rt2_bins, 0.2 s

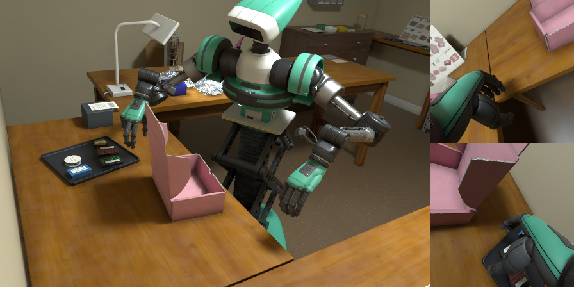R 536 -219 928, -1 0 -100, 99 17 -1, 80, tips 15 -1 125, 23 95 126, 6 94 125, -10 40 66, -22 39 60. L 562 367 917, 0 1 -100, -93 37 1, 47, tips 15 -16 125, 21 -78 126, 4 -78 125, -13 -78 122, -27 -80 109. Base. Camera 1427 564 1525, -79 -42 -46, -50 86 8

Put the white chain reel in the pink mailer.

0 155 101 128 128 127 110 42 128 128 128 128 130 128 128 128 128 128 128 128 128 128 128 128 128 128 128 128 128 130 128 128 128 128 128 128 128 128 128 128 128 128 128 128 128 128 128 128
